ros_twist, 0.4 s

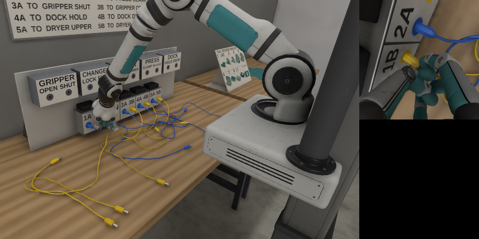R 730 77 65, 49 -18 -85, -71 49 -51, 28, tips 0 28 99, 9 1 144, 16 22 108, -2 10 144, 14 5 118. Base. Camera -81 675 593, 51 -74 -45, -80 -60 9

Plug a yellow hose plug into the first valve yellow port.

twist: {linear: {x: -0.038, y: 0.000, z: -0.009}, angular: {x: 0.00, y: 0.00, z: 0.00}}
gripper: {position: 0.027}
thumb: {thumb_x: 0.000, thumb_y: 0.000, thumb_z: 0.000}
index: {index_x: 0.000, index_y: 0.000, index_z: 0.000}
middle: {middle_x: 0.000, middle_y: 0.000, middle_z: 0.000}
ring: {ring_x: 0.000, ring_y: 0.000, ring_z: 0.000}
little: {little_x: 0.000, little_y: 0.000, little_z: 0.000}
cmd_vel: {linear: {x: 0.001, y: 0.000}, angular: {z: -0.001}}
